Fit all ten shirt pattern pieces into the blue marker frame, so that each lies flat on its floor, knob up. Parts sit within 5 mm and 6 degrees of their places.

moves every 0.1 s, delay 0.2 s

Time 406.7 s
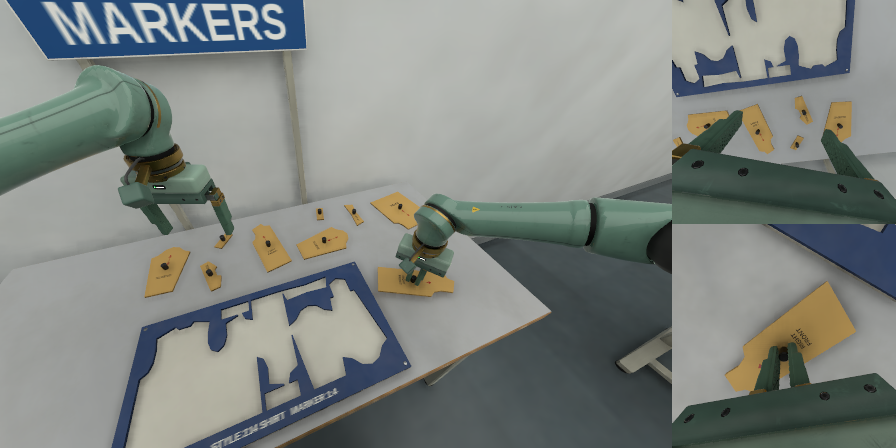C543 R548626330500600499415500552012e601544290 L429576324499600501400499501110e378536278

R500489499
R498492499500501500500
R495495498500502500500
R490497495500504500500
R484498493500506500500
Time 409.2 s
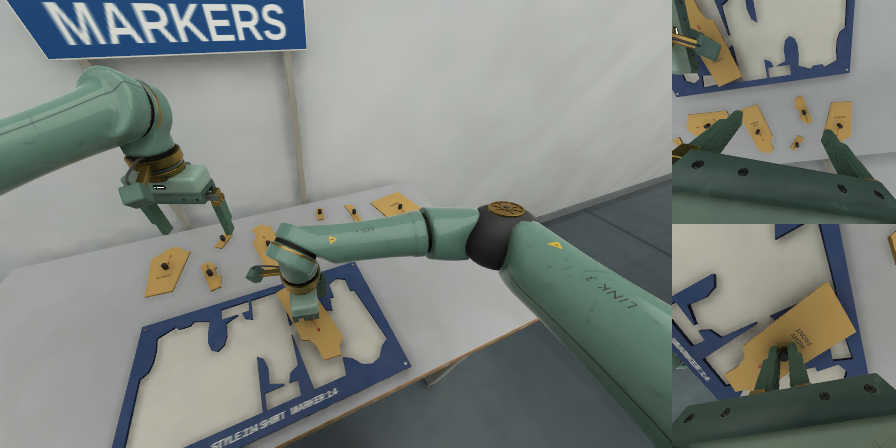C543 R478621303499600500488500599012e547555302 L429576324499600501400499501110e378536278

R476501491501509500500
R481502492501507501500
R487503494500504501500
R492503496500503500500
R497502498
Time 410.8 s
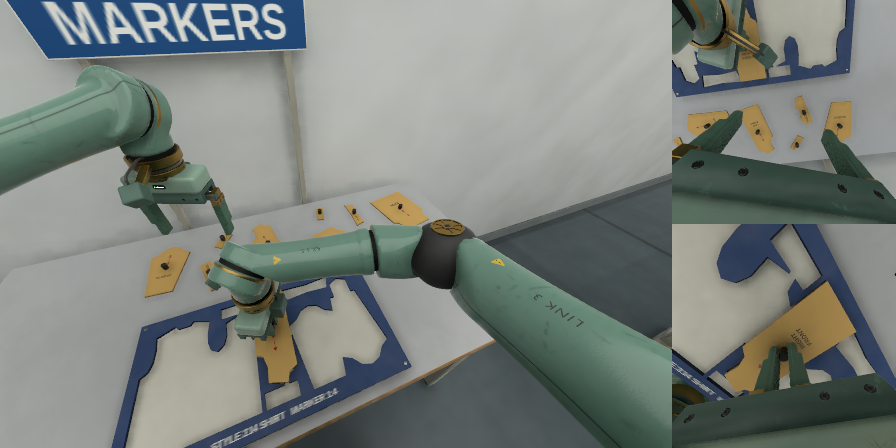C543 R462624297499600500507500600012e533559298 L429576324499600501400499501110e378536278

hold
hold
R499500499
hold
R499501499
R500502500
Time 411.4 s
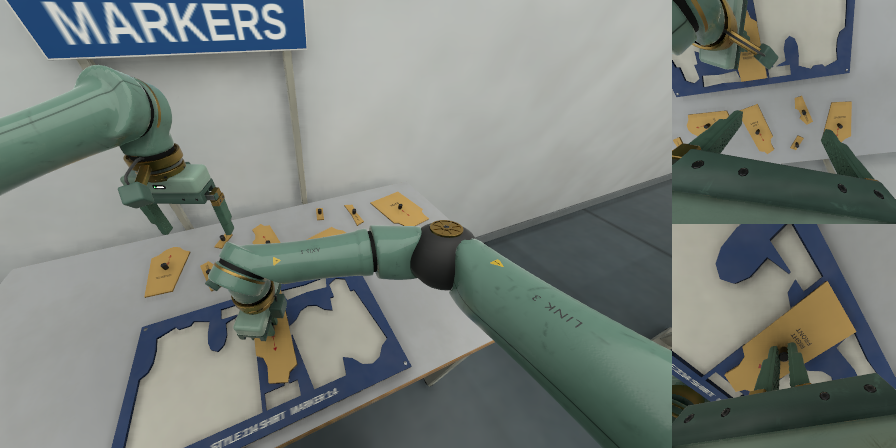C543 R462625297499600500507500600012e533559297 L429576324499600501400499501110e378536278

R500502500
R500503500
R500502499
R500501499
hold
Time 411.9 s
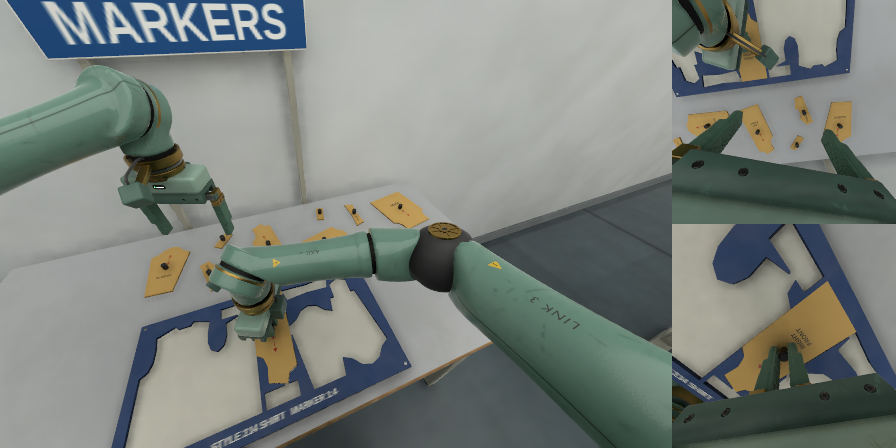C543 R462626297499600500507500600012e533560297 L429576324499600501400499501110e378536278

hold
R501500500
R501500500500500500515
hold
hold
hold
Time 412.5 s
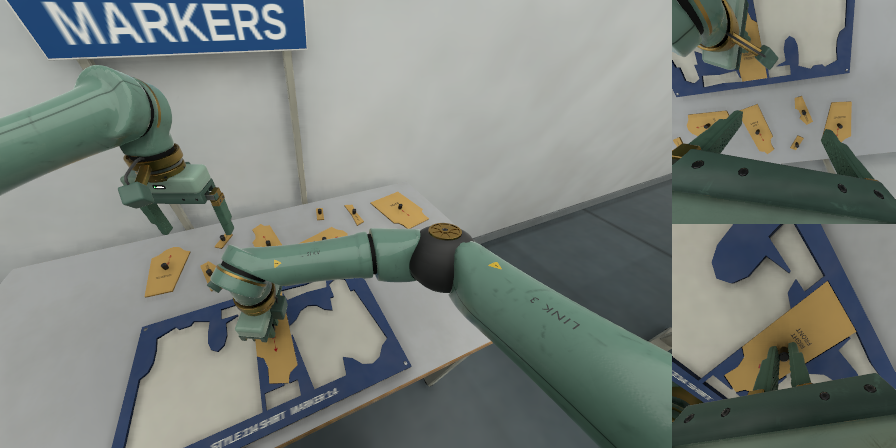C543 R462626297499600500507500600027e533560297 L429576324499600501400499501110e378536278

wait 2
R500498499
R500495499
R500489499
R501484500
R503481501
R505481502
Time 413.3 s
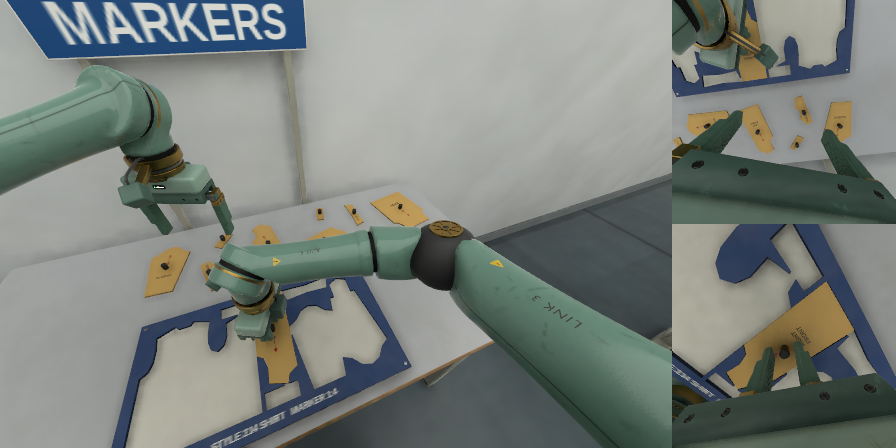C543 R462623297499600500507500600027e533557298 L429576324499600501400499501110e378536278

R510486506
R517493511
R524498517499499500500e524502505
R530500521e529502505
R534500523500499500500
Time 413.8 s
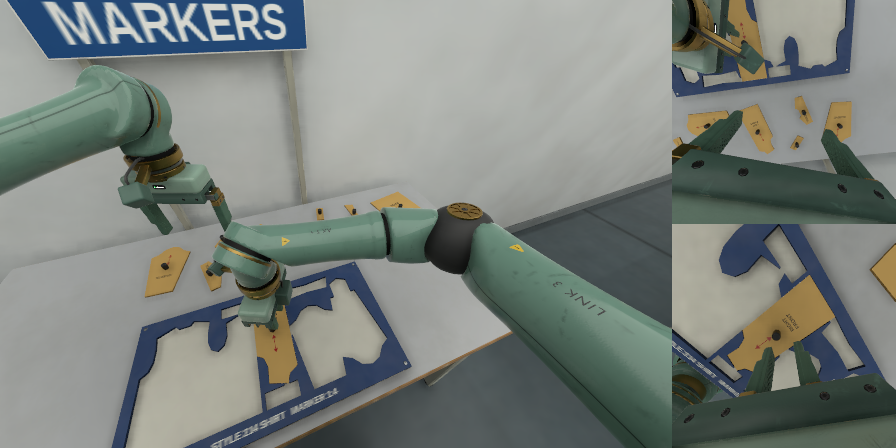C543 R468616301499600500507500600027e541554301 L429576324499600501400499501110e378536278

R537500524500499500503
R538500525500499500500
R538500525
R537500525
R537500526500499500500
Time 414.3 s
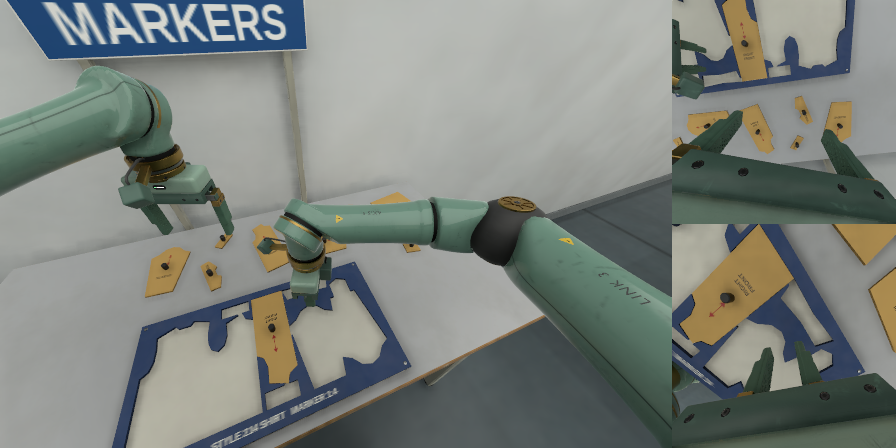C543 R488617315498600500505501600030e560552303 L429576324499600501400499501110e378536278

R537499526
R537499525500499499500
R536499524
R536499525500499500500
R537500525
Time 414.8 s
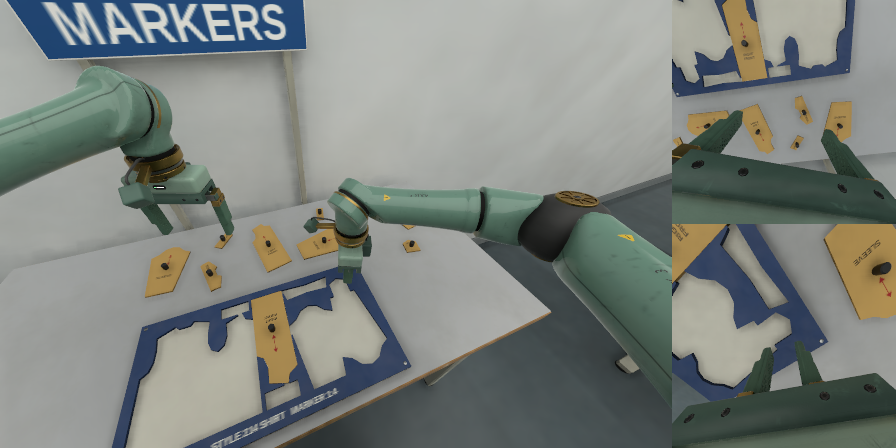C543 R506617328498600499503501600030e572550302 L429576324499600501400499501110e378536278

R538501525500499500503
R537500525
R537499525
R538500525501499499500
R538501525
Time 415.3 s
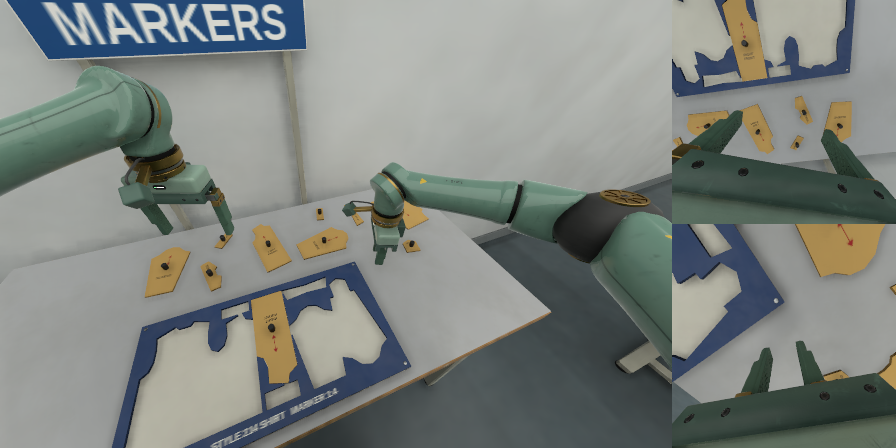C543 R529617344498600499501501600033e583547299 L429576324499600501400499501110e378536278

R536502524
R533504522500499500500
R528506519
R522506515
R515504510
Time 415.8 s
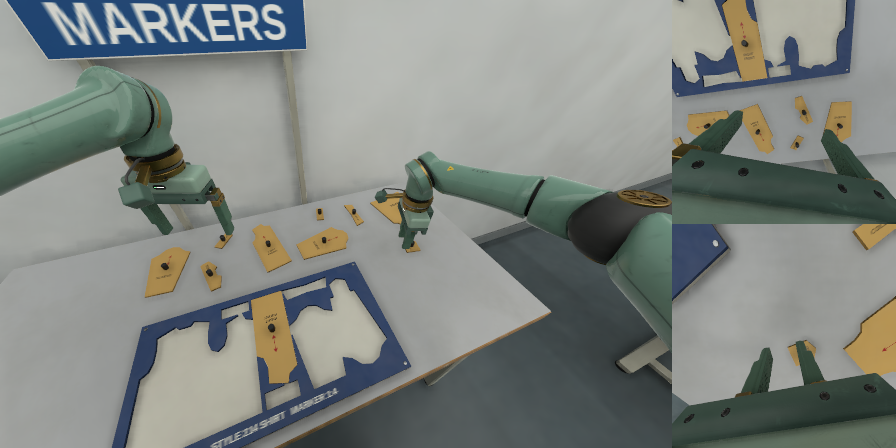C543 R549618357498600499499501600033e584548299 L429576324499600501400499501110e378536278

R509503505
R504501502
R501500501
hold
hold
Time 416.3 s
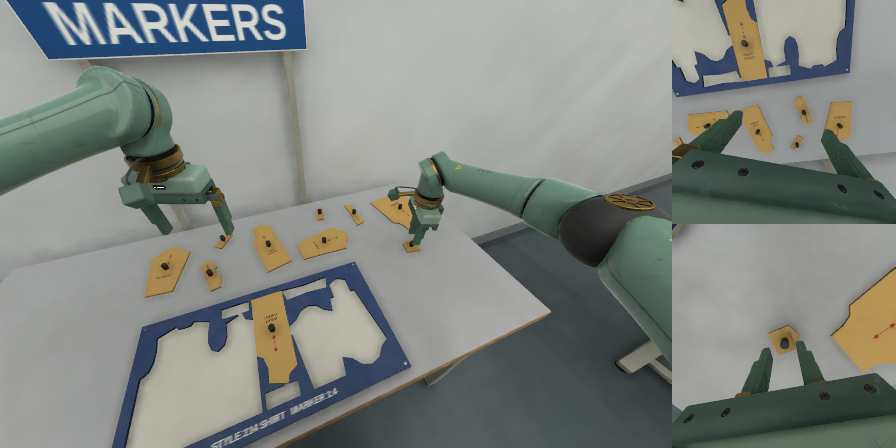C543 R555621361498600499499501600033e583549299 L429576324499600501400499501110e378536278

hold
R501502500
R501504500
R500508500501500500500
R500511500501500500494
R500512500
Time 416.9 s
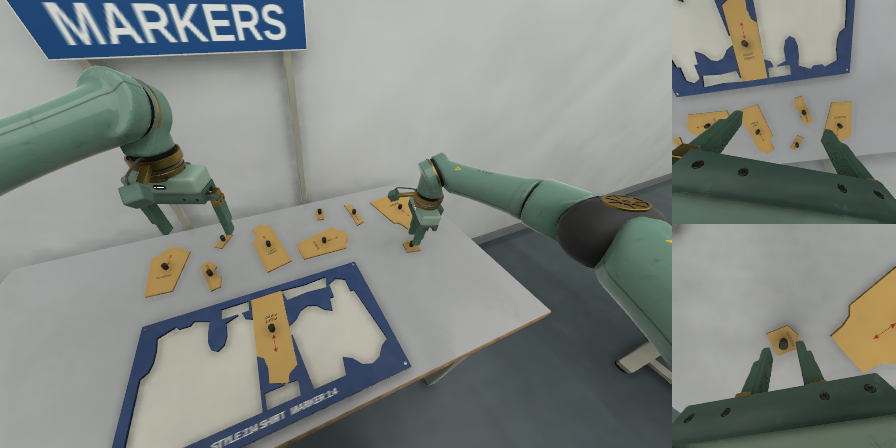C543 R555622362498600499499501600033e583549299 L429576324499600501400499501110e378536278

R500511500
R499508500
R500505500
R500502499
hold
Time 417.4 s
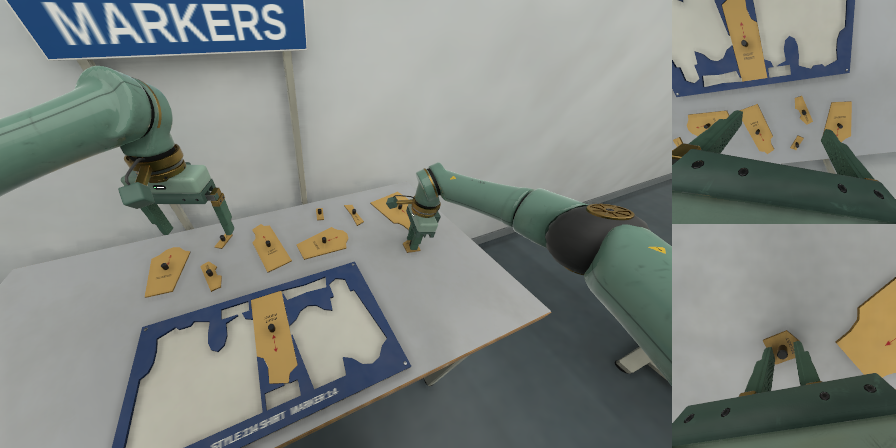C543 R555628362498600500499500600027e581553299 L429576324499600501400499501110e378536278

hold
R500499500500500500472
hold
hold
hold
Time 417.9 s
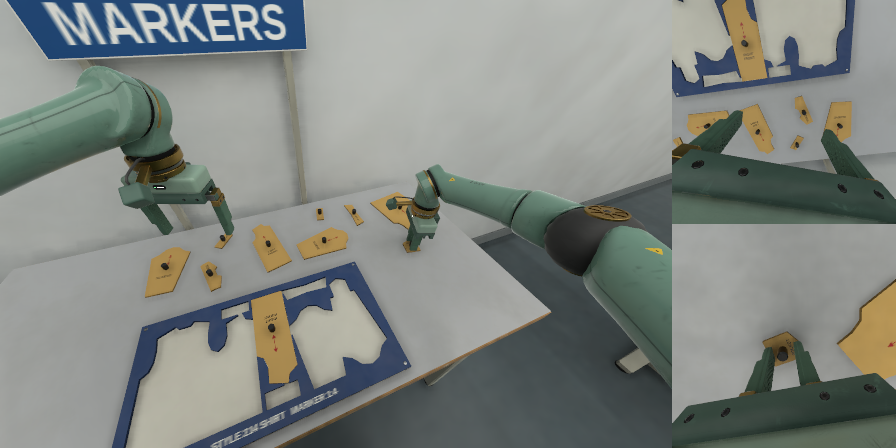C543 R555628362498600500499500600013e581553299 L429576324499600501400499501110e378536278

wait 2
R501498499
R501496499
R501492499
R501489499
R500487500
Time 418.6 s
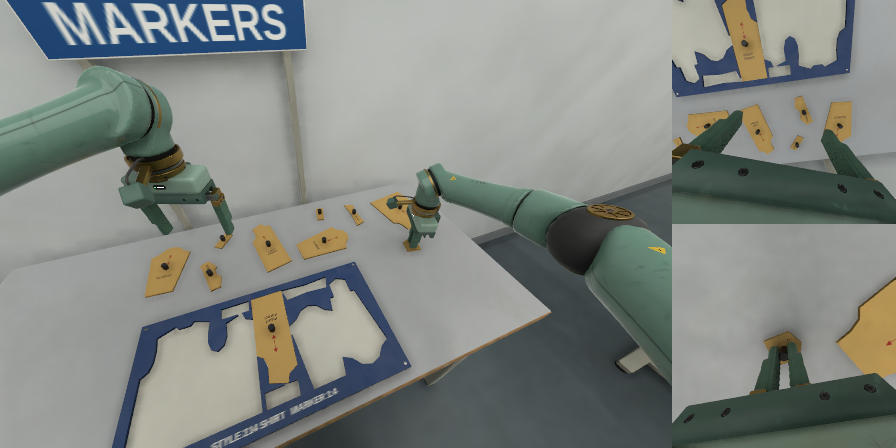C543 R555627362498600500499500600012e582552299 L429576324499600501400499501110e378536278

R499487499
R498490498
R496494497e503500499
R491497493500499500500e503502499
R485499489500498499500
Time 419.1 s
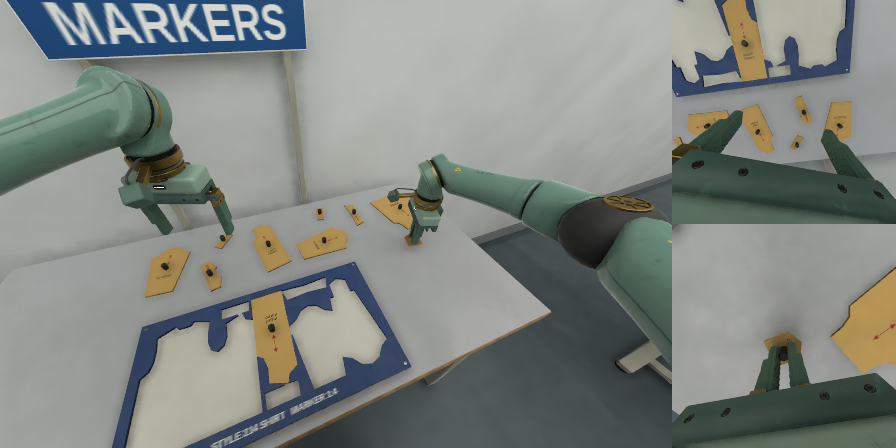C543 R554621361498600500499500600012e583549299 L429576324499600501400499501110e378536278

R479499485500498500500
R475500482500498500500
R472500480500497500500
R470499480500497500500
R469499480499497500500
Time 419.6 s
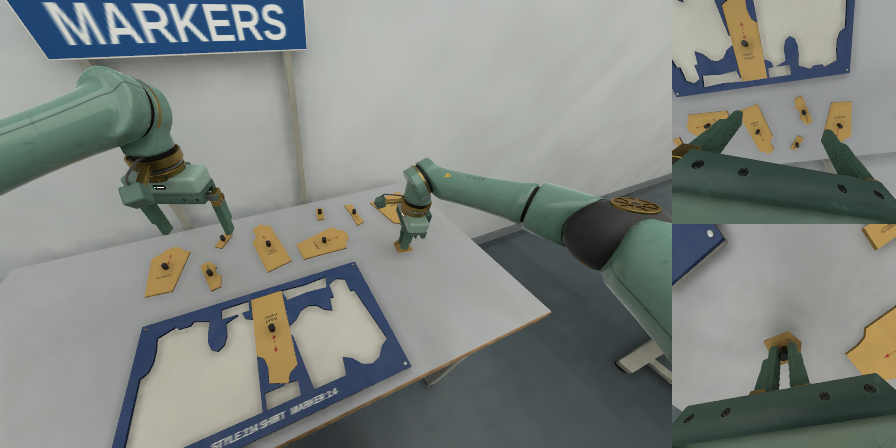C543 R544621354499600500496499600012e585550298 L429576324499600501400499501110e378536278

R469499479499497501500
R470499479500497501500
R470499479500497500500
R469500479499497500500
R469500479500497500500
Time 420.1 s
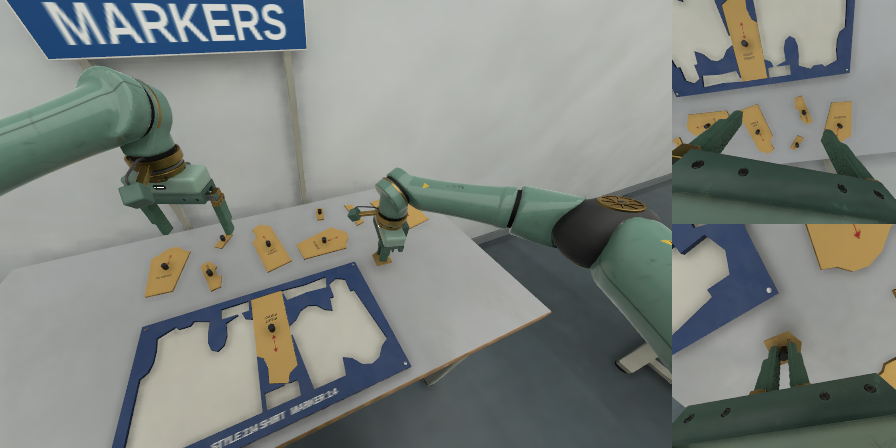C543 R525621342499600500489500599012e580550300 L429576324499600501400499501110e377536278

R469500479500497500500
R470499479500497500500
R471499480500497500500
R473500481500498501500
R478502484500498501500
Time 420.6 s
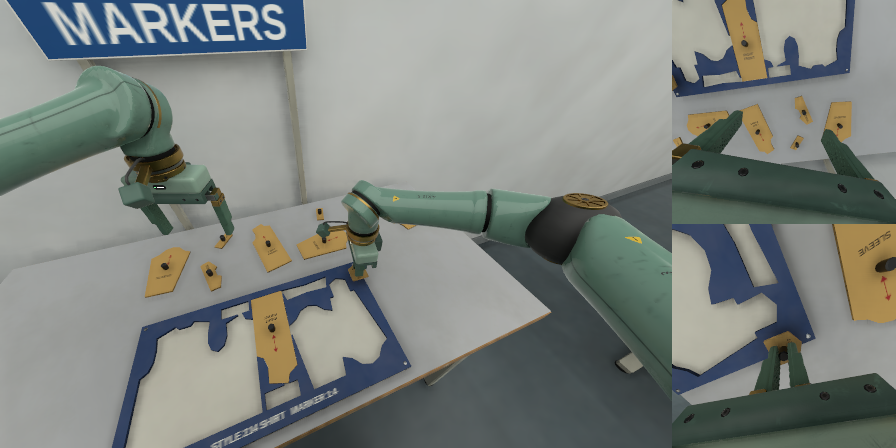C543 R508621330499600500484500599012e571551302 L429576324499600501400499501110e378536278

R483503488
R489504493500499500500
R494504496
R498504498
R500503499
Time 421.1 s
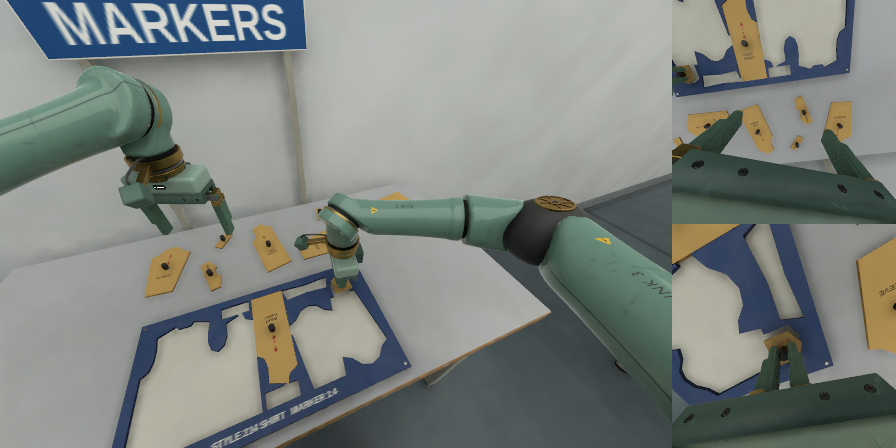C543 R500623325499600500481500598012e566552302 L429576324499600501400499501110e378536278

R500502500
R500501500
hold
hold
hold
R500500500
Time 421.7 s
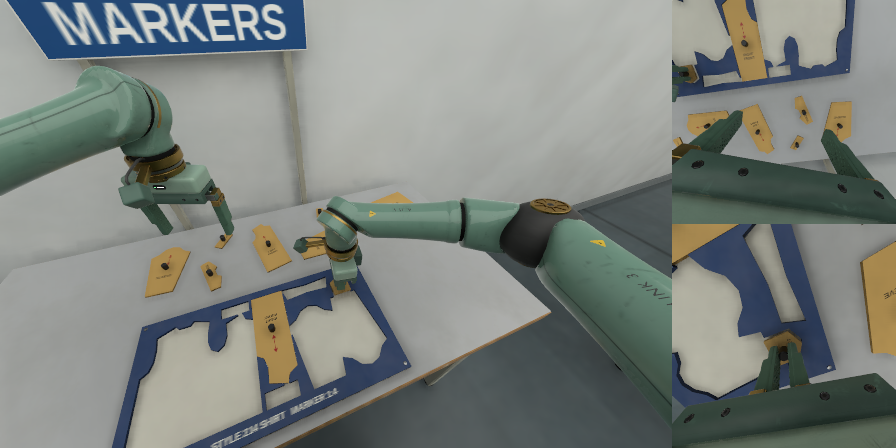C543 R500624325499600500481500598012e566553302 L429576324499600501400499501110e378536278

R499501500
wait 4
R499500500
hold
R499500499
R500501499
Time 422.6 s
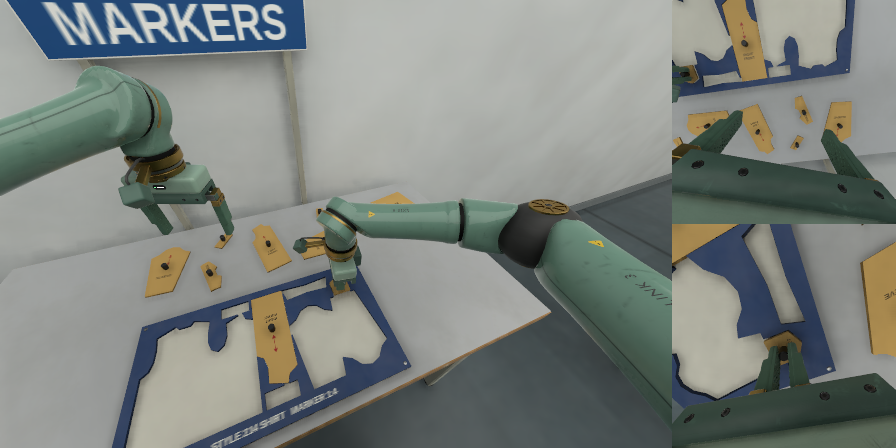C543 R500625325499600500481500598012e565553302 L429576324499600501400499501110e378536278

R500502499
R500503500e499506499
hold
R500501500
hold
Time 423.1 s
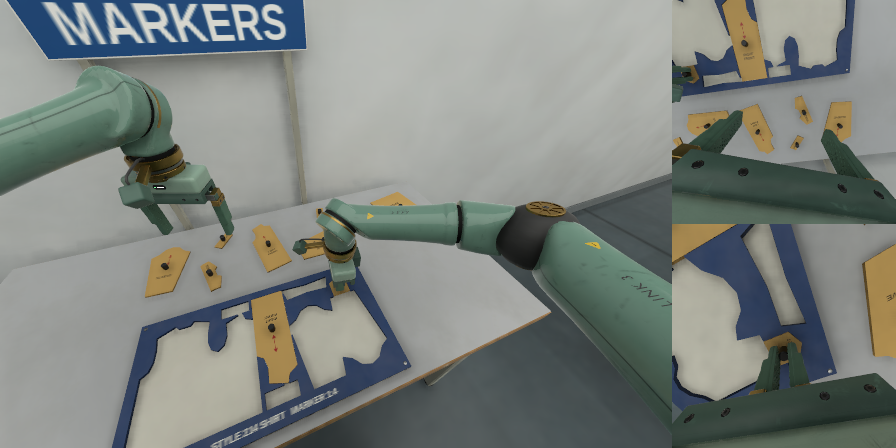C543 R499626325499600500482500598012e565555302 L429576324499600501400499501110e378536278

hold
hold
hold
R500500499500500500516
hold
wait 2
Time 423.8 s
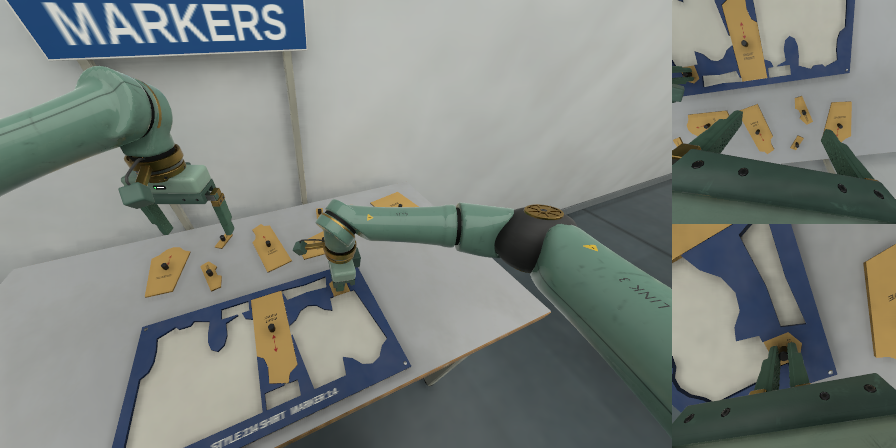C543 R499626325499600500482500598017e565555302 L429576324499600501400499501110e378536278

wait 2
R500497500
R500494500
R500488500
R501482500
R503476500
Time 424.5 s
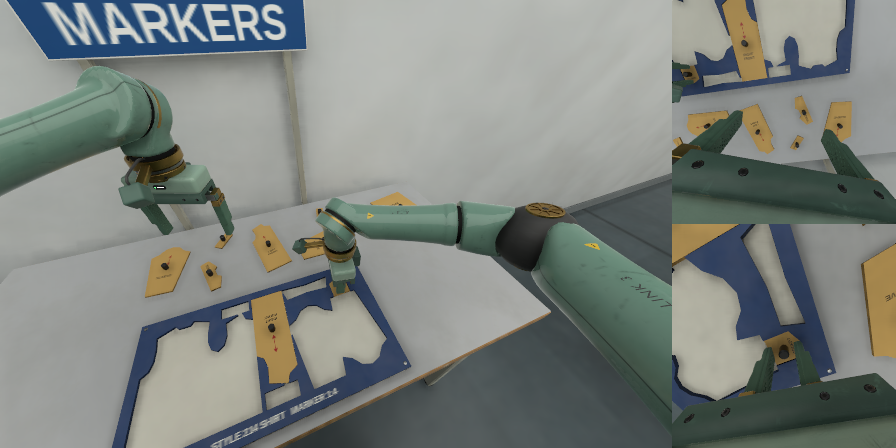C543 R499624325499600500481500598028e565554302 L429576324499600501400499501110e378536278

R506474500499502500500
R511474500499505500500
R517476501500508500500
R525481502500512499500
R532487502500514499500
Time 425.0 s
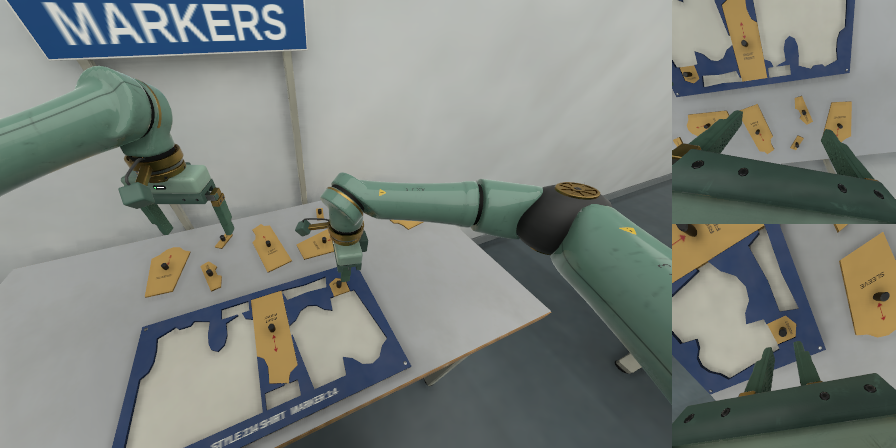C543 R504610325498600500489500599028e571546302 L429576324499600501400499501110e378536278

R537494502500516500500
R539498502500518500500
R540500501499518500500
R540499500499518500503
R540500501500518500500
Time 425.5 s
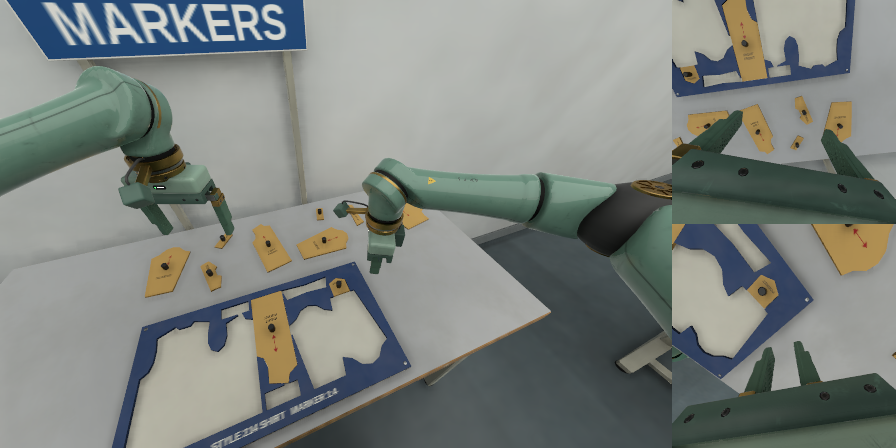C543 R524607327499600500520500598028e588544297 L429576324499600501400499501110e378536278

R539500503500518499500
R539500502500518499500e525504484
R539499501500517500500
R540499502500517500500
R540499502500518499500
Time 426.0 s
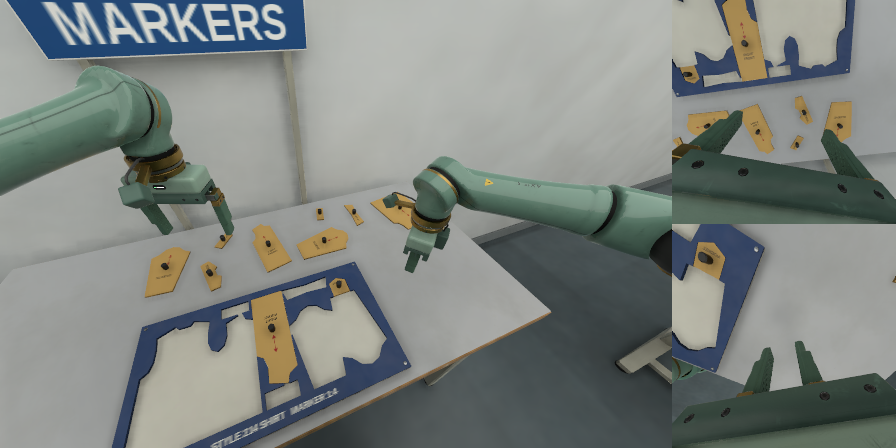C543 R545607328499600501552500585031e605545288 L429576324499600501400499501110e378536278

R540499502500518499500
R540500502500518500503
R539500502500518500500
R539498503500517500500
R536498503500516500500
